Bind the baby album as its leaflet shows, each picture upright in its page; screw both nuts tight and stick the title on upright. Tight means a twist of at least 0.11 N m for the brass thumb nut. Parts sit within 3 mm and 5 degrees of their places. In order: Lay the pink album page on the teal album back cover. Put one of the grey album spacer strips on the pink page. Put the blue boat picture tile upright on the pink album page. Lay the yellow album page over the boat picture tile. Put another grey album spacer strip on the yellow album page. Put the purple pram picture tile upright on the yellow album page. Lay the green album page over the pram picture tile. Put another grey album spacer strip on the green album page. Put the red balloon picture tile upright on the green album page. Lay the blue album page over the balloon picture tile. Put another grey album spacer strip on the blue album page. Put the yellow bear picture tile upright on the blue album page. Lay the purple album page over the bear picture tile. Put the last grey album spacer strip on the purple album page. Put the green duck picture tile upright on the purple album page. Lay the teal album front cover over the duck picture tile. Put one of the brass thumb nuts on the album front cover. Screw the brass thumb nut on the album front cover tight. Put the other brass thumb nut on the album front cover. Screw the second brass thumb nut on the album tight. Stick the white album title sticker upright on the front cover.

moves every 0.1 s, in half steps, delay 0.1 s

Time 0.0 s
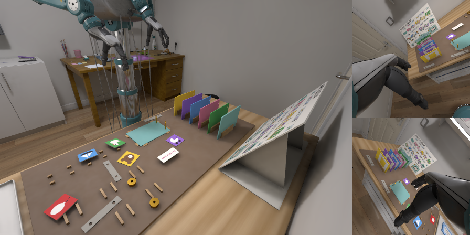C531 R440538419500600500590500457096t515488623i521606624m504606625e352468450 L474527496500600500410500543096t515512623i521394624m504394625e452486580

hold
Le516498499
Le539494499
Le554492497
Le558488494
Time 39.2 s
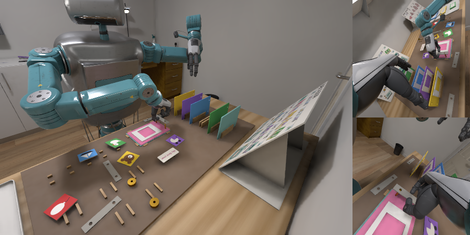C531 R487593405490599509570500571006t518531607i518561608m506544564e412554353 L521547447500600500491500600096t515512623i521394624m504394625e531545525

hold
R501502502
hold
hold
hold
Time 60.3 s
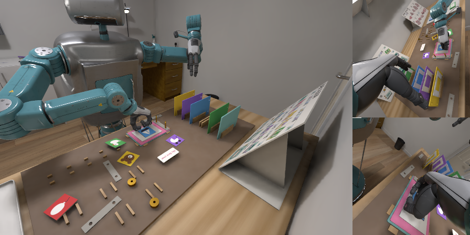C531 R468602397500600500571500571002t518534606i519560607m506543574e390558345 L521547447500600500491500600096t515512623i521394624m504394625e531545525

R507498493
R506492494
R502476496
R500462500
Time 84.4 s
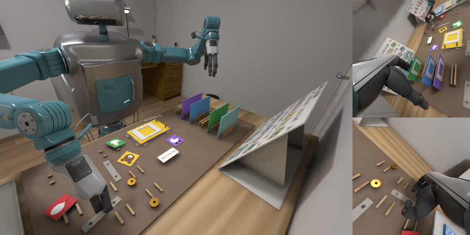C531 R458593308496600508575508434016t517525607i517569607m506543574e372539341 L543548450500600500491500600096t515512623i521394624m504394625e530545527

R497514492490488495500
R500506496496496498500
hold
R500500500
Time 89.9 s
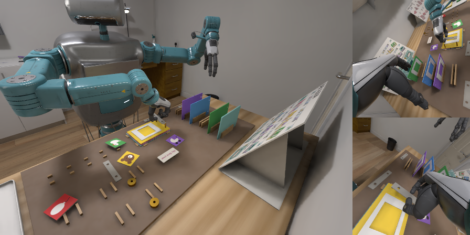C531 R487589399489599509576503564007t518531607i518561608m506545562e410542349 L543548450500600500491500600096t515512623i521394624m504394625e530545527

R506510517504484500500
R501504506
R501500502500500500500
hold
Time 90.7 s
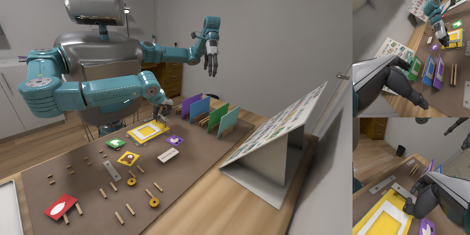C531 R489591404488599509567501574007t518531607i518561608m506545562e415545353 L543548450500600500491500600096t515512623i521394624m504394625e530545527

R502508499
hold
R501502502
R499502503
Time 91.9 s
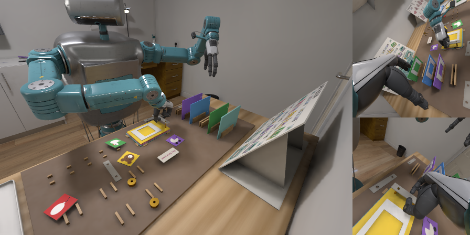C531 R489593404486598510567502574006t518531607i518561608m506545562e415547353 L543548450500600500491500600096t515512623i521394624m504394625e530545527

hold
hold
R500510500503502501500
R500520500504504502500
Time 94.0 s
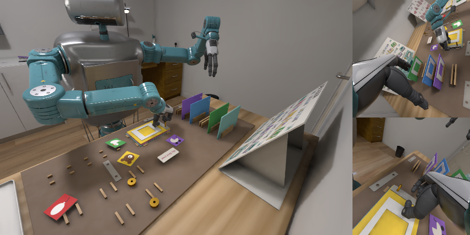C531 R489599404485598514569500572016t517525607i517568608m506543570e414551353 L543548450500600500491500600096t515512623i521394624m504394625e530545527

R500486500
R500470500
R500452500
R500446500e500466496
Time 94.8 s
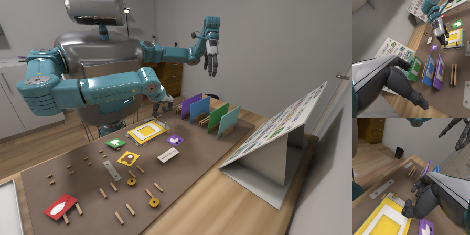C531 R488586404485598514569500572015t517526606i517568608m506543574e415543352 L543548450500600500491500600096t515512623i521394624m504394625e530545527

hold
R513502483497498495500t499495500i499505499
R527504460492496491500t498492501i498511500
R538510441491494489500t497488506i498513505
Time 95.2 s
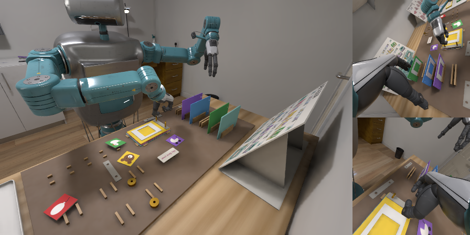C531 R490586403486598513569500572016t517525606i517569608m506543574e415543352 L543548450500600500491500600096t515512623i521394624m504394625e530545527

R545518429488494489500t498490505
R548526425487494487500e521504515
R545530429488494489500t500497502e522506517
R534534448491496489500e517512513
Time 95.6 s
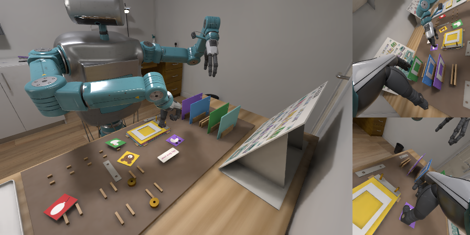C531 R499589388494600505566500575035t514513611i515582613m506543574e418545355 L543548450500600500491500600096t515512623i521394624m504394625e530545527

R520534468493498493500
R509520485
hold
R500502500499500498500
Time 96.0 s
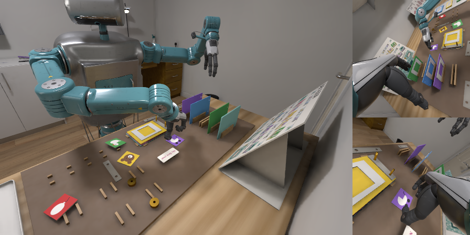C531 R504595380499600501564500577036t515511613i515582613m506543574e421547357 L543548450500600500491500600096t515512623i521394624m504394625e530545527

hold
R500500500
hold
hold
hold
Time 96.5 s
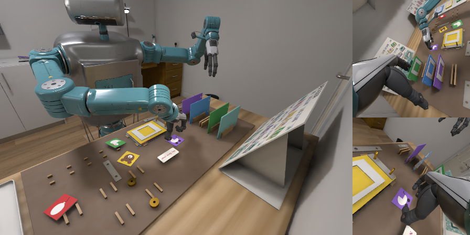C531 R504596380500600500564500577036t515511613i515582613m506543574e421547357 L543548450500600500491500600096t515512623i521394624m504394625e530545527

R501516502
R501532502
R500534500
R500528500
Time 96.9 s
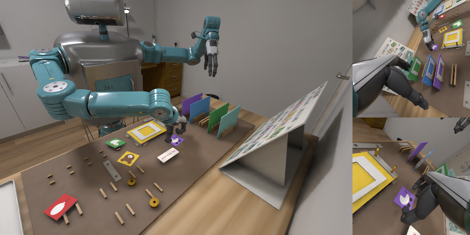C531 R505600380500600500564500577036t515511613i515582613m506543574e421549357 L543548450500600500491500600096t515512623i521394624m504394625e530545527

R500524500
R500520500
hold
hold
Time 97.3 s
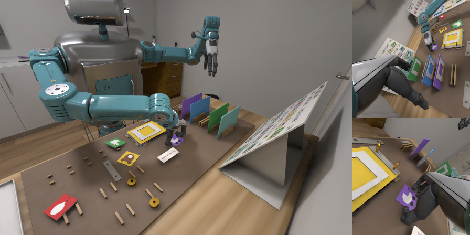C531 R505603380500600500564500577036t515511612i515582613m506543574e421551358 L542548450500600500491500600096t515512623i521394624m504394625e530545527

Rt501504496i500497496
Rt501506495i500495495
R498514501
Rt501505498i501495498
Rt500501500i500497500
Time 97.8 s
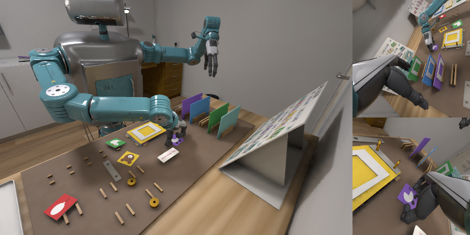C531 R505604380500600500564500577031t516515608i516580608m506543574e421552358 L543548450500600500491500600096t515512623i521394624m504394625e530545527

Rt500503500i500495500m500500498
Rm500500497
R500500500m500500497
R500492500m500500497
R500486500
R500480500t500504499i501495499m500500497
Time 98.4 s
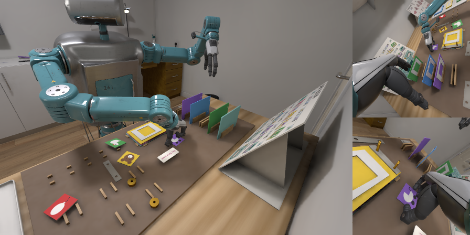C531 R505604380500600500564500577031t516515608i516579609m506543571e421552358 L543548450500600500491500600096t515512623i521394624m504394625e530545527

R498476501
R500474500t500505499i501494499m500500497
R500482500
R500492500t500506499m500500497
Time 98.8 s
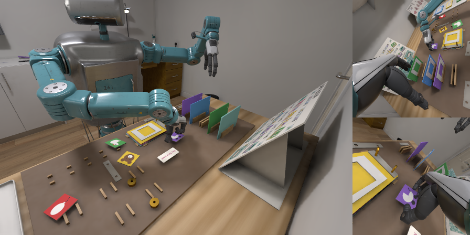C531 R505598380500600500564500577031t516515608i516579609m506543568e421550357 L543548450500600500491500600096t515512623i521394624m504394625e530545527

hold
hold
Rt501506498i501494497m500501498
Rt501505498i501495498
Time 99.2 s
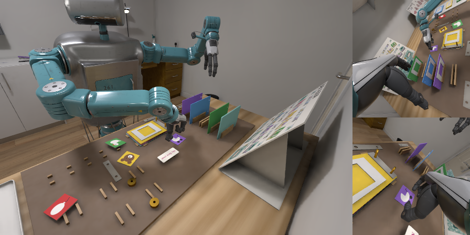C531 R505597380500600500564500577023t516520607i517574608m506543565e421549357 L543548450500600500491500600096t515512623i521394624m504394625e530545527

Rt501501499i500496500m500500510
R500500500t500500501i500497502
R500480500t500501501i500497502m500500509
R500454500t500503501i500496501
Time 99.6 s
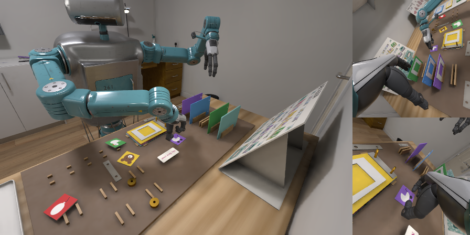C531 R505597380500600500564500577017t517523606i517569607m506543572e421549357 L543548450500600500491500600096t515512623i521394624m504394625e530545527

R500430500t501504500i501495500e502456496
R500414500t501504500i501494500
R500420500t501504500i501494500
R501438502i500495500
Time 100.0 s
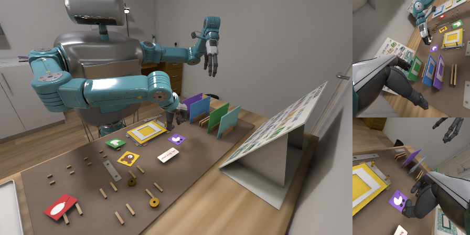C531 R505584380500600500564500577011t517527607i518564608m506544574e421541357 L543548450500600500491500600096t515512623i521394624m504394625e530545527

R501464502t500503500i500494500
R500486500t500503500i501494500
Rt500504500i501494500
Rt500504499i501494499
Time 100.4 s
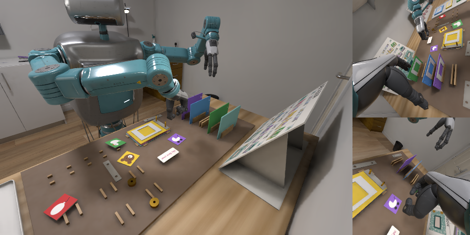C531 R505575380500600500564500577004t517531607i518557608m506544574e422537357 L543548450500600500491500600096t515512623i521394624m504394625e530545527

Rt500504499
Rt500504500 B499501500
Rt500503500 B494508500
Rt500504500 B486520500
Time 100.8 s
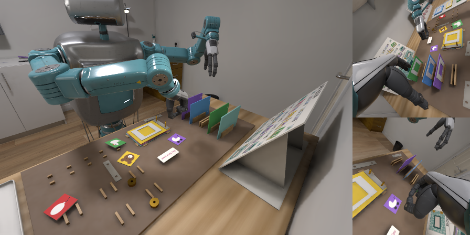C531 R505575380500600500564500577000t518536606i519551608m506544574e422537357 L543548450500600500491500600096t515512623i521394624m504394625e530545527

Rt500504500 B478532500
R501498506498500501500t500505500 B474537500
Rt500505500 B476534500
Rt500501499i500498499 B483524500
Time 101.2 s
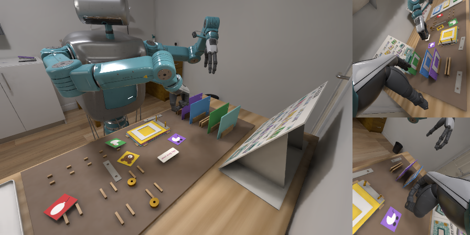C531 R507575393500600500564500577000t517539607i519551608m506544574e424537372 L545548462500600500491500600096t515512623i521394624m504394625e533545542

Rt501503497i501495497m500500497 B493511500
Rt501505496i501493496
Rm500500497
Rm500500497
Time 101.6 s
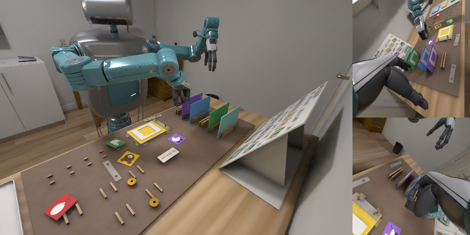C531 R509575403500600500564500577000t517540606i519551607m507544572e426537380 L547548473500600500491500600096t515512623i521394624m504394625e534545550

Rm500500497
Rm500500497
Rm500500497
Rm500500497
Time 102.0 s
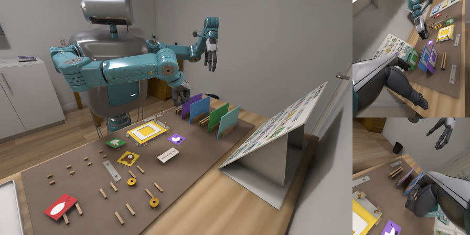C531 R509575403500600500564500577000t517540606i519550607m507544568e426537380 L547548472500600500491500600096t515512623i521394624m504394625e534545549

Rm500500497
Rm500500497
Rm500500497
Rm500501498
R506498499498502497500m500501498
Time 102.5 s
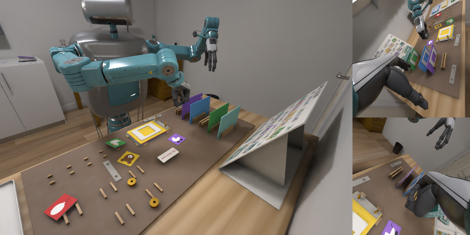C531 R509575403500600500564500577000t517540606i519550607m507544564e426537380 L547548472500600500491500600096t515512623i521394624m504394625e534545549

R514494496497504492500
R526488493496508486500
R536482489493512478500
R546472487492514472500
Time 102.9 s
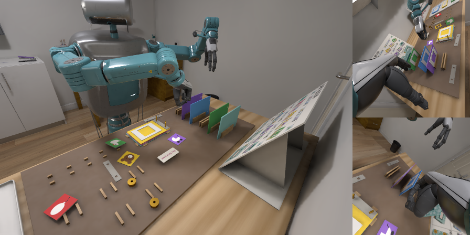C531 R512574402505600498567498575000t517540606i519550607m507545562e426537380 L547548472500600500491500600096t515512623i521394624m504394625e534545549

R554462485492516465500
R561448485490518457500
R565432483490518450500
R564412486490516443500
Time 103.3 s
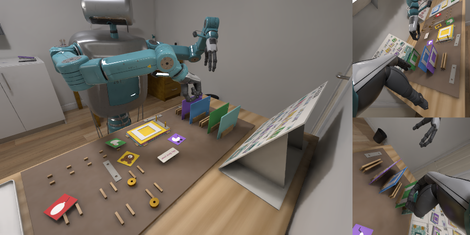C531 R524565399529595490573485567000t517540606i519550607m507545562e425536379 L547548472500600500491500600096t515512623i521394624m504394625e534545549

R560392491493512436500
R553372498491508430500
R544362506482504426500
R535370518460498428500e501476502
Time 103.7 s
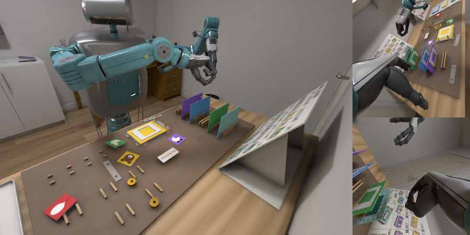C531 R539542397567572481565456562000t517540606i519550607m507545562e424535378 L547548472500600500491500600096t515512623i521394624m504394625e534545549

R532392532435492437500e506452510
R528414549415488447500e512438519
R520432563405484453500e515436524
R510450576399476459500
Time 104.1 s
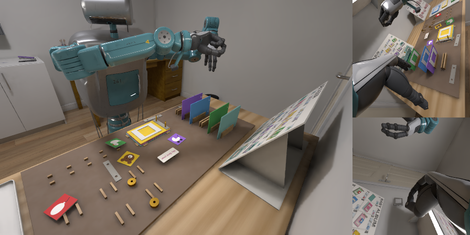C531 R547516403591522466540463584000t517540606i519550607m507545562e425526380 L547548472500600500491500600096t515512623i521394624m504394625e534545550

R500472583397470468500
R491496584398466477500e503434531 Le500502500
R485524573397464487500e503442531
R480548550396464497500e499438536
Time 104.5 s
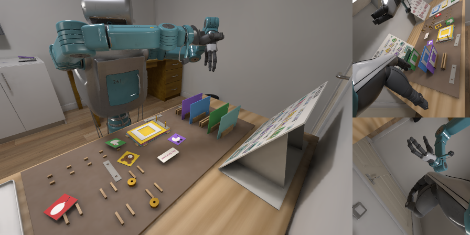C531 R547508421597477488518526595000t517540606i519550607m507545562e427512387 L547548472500600500491500600096t515512623i521394624m504394625e534545549

R474562523399468504500e495438536
R470570497404472513500e493442538
R466570472410478519500e491448534
R464562447415484523500e490454532
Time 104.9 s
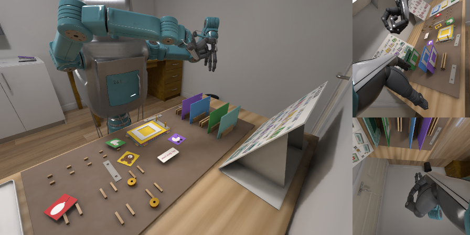C531 R541521429594484529498584554000t517540606i519550607m507545562e426500394 L547548472500600500491500600096t515512623i521394624m504394625e534546549

R464552431422490526500e492460533
R465538421430496525500
R465524421439500524500
R466510427449502520500
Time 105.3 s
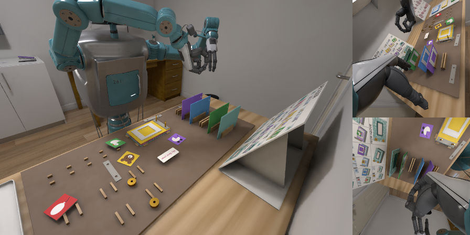C531 R533534415591520536480598498000t517540606i519550607m507545562e423491400 L547548472500600500491500600096t515512623i521394624m504394625e534546549

R471502435458504517500e495482518
R478500450470504512500
R486498466480504510500
R493498485490502506500
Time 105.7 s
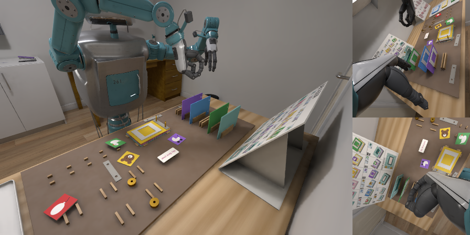C531 R527536400588541525468589468000t517540606i519550607m507545562e422486404 L547548472500600500491500600096t515512623i521394624m504394625e534546549

hold
R500500500
R500500500
hold
R500504500
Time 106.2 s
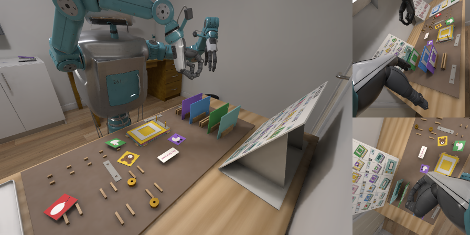C531 R526536398587544522465587464000t517540606i519550607m507545562e422486405 L547548472500600500491500600096t515512623i521394624m504394625e534546549

R492522503500500507500
R477556505498498523500e510516489
R458596508494494539500e519530481
R435628505491492553500e526542477
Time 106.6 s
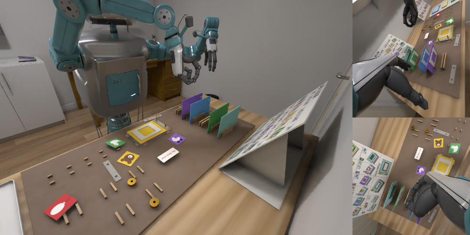C531 R522544399581554522456582462000t517540606i519550607m507545562e423487404 L547548472500600500491500600096t515512623i521394624m504394625e534545549

R413644505487492565500e532554475
R397644501479490572500e535566473
R387632497473488574500e536574475
R389612492466488571500e537584477
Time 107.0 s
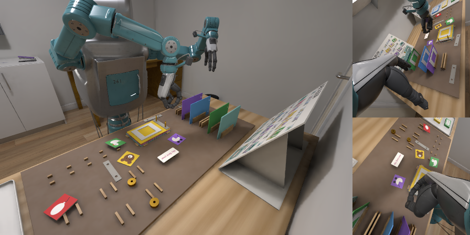C531 R501575399545587517428547450000t517540606i519550607m507545562e429498399 L547548472500600500491500600096t515512623i521394624m504394625e534545549

R400586487460486565500e531586481
R415560485459484554500e526582486
R435540487460486542500e519574488
R453524492464488530500e516564495
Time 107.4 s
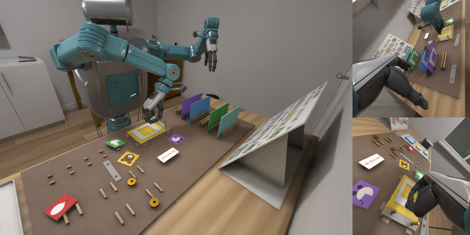C531 R480592394503600492424498435000t517540606i519550607m507545562e435515394 L547548472500600500491500600096t515512623i521394624m504394625e534546549

R469516496472490520500e512552497
R483506496480494513500e507534500
R492502498e506518501
R497500499497500502500
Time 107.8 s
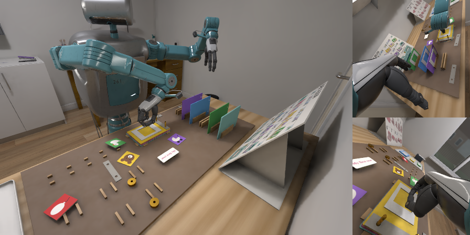C531 R473595392492596474429476434000t517540606i519550607m507545562e438526393 L547548472500600500491500600096t515512623i521394624m504394625e534545549

hold
hold
R500490500
R500482500t500499501i500502501m500500502
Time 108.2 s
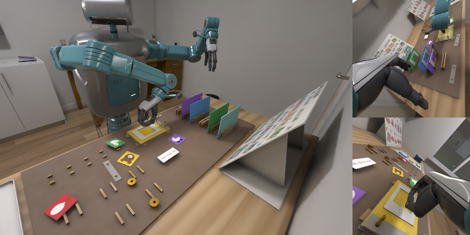C531 R473595392491596473429475434000t517540606i519550607m507545562e438527393 L547548472500600500491500600096t515512623i521394624m504394625e534546549

R500486500t498485505i497518505m500500504
Rt498474507i496527506m500497508
Rt497476505i497524505m499498508
Rt498484502i498518502m499499508
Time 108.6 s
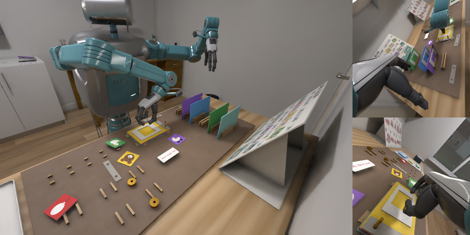C531 R473592393491596473429475434018t516523612i516570613m507543568e438525393 L547548472500600500491500600096t515512623i521394624m504394625e534546549

Rt499492500
hold
R505500504500502496500
R514502508501508487500
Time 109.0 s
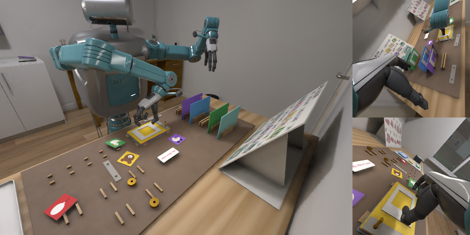C531 R473592393491596473429475434036t515511613i515582614m506543574e438525393 L547548472500600500491500600096t515512623i521394624m504394625e534546549

R526504512504516476500t501500500
R538502516505526466500e501516497
R548500520507538455500e497524492
R555498520509548447500e496528490
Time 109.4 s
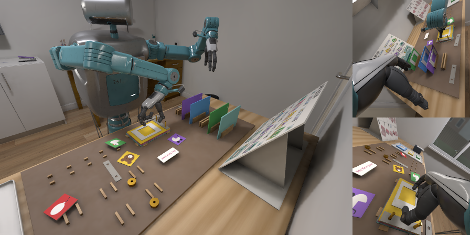C531 R480593396507597476417493445036t515511613i515582614m506543574e438527393 L547548472500600500491500600096t515512623i521394624m504394625e534545549

R559494519512560443500e496530490
R562490513516574443500e496532490
R560488505520586445500e494536490
R554486497525596449500e491538489
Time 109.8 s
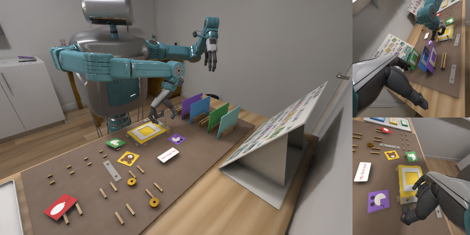C531 R494591399535590475406534492036t515511613i515582614m506543574e437533391 L547548472500600500491500600096t515512623i521394624m504394625e534546549

R549488488529604456500e491540489
R541492479534610464500e487542487
R533496470538612474500e484544486
R524500464540612482500e484542489
